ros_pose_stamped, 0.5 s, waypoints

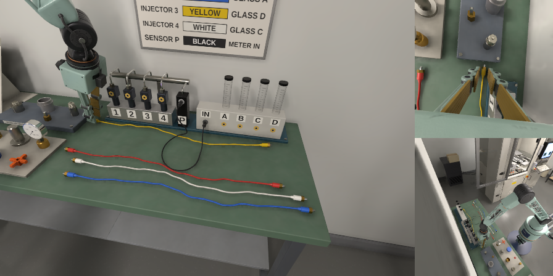R 810 -138 41, 18 26 -95, 98 -6 17, 26. Base. Camera 160 -681 508, 78 11 -61, 16 -99 3
pose: {position: {x: 0.8101, y: -0.1381, z: 0.0413}, orientation: {x: -0.711, y: -0.684, z: -0.159, w: 0.030}}
gripper: {position: 0.0259}
base: {forward: 0.0000, left: 0.0000, turn_left: 0.000}

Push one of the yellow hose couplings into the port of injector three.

pose: {position: {x: 0.8122, y: -0.1382, z: 0.0279}, orientation: {x: -0.711, y: -0.684, z: -0.160, w: 0.027}}
base: {forward: 0.0001, left: 0.0000, turn_left: 0.000}
